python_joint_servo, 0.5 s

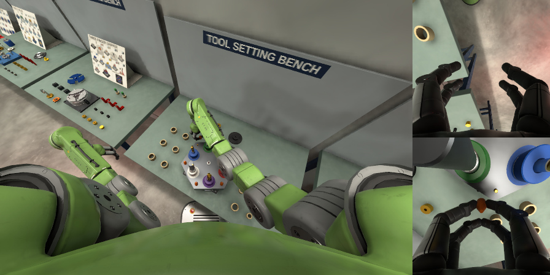R joints -28 22 26 50 139 119 43, 541 46 132, 1 0 -100, -57 82 -1, 11, tips 19 -13 146, 18 14 146, -18 5 142, -18 -5 142. L joints 51 -6 54 56 48 -131 -48, 359 536 161, 0 0 -100, -71 71 0, 71, tips 18 43 146, 18 -43 147, -18 -43 147, -18 43 147. Torso joints 841. Base. Head 0 60. Camera 100 3 871, 50 0 -87, 0 -100 0
right.servo_j([-0.488, 0.379, 0.448, 0.866, 2.431, 2.077, 0.753])
right.gripper.move(0.011)
right.move_thumb(0.019, -0.013, 0.146)
right.move_index(0.018, 0.014, 0.146)
right.move_middle(-0.018, 0.005, 0.142)
right.move_ring(-0.018, -0.005, 0.142)
left.servo_j([0.883, -0.108, 0.947, 0.977, 0.835, -2.286, -0.837])
left.gripper.move(0.071)
left.move_thumb(0.018, 0.043, 0.146)
left.move_index(0.018, -0.043, 0.147)
left.move_middle(-0.018, -0.043, 0.147)
left.move_ring(-0.018, 0.043, 0.147)
torso.move(0.841)
base.move(0.000, 0.000, 0.000)
head.move(-0.001, 1.048)

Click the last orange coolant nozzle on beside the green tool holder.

right.servo_j([-0.546, 0.341, 0.418, 0.908, 2.454, 2.046, 0.910])
right.gripper.move(0.000)
right.move_thumb(0.019, 0.010, 0.133)
right.move_index(0.018, -0.020, 0.127)
right.move_middle(-0.018, -0.017, 0.129)
right.move_ring(-0.018, 0.018, 0.129)
left.servo_j([0.882, -0.107, 0.947, 0.976, 0.834, -2.286, -0.837])
left.move_middle(-0.018, -0.044, 0.147)
